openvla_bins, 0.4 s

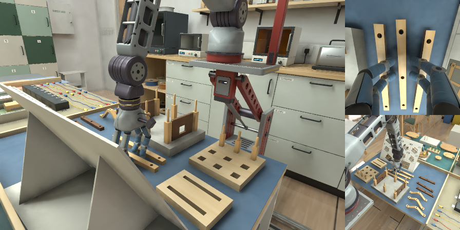R -122 117 611, -3 93 36, -59 28 -76, 29, tips 19 -23 146, 18 22 146, -18 23 146, -18 -23 146. Base. Camera 356, 3 -93 -36

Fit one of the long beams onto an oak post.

128 130 129 128 128 128 60 128 128 128 128 128 128 128 128 128 128 128 128 128 128 128
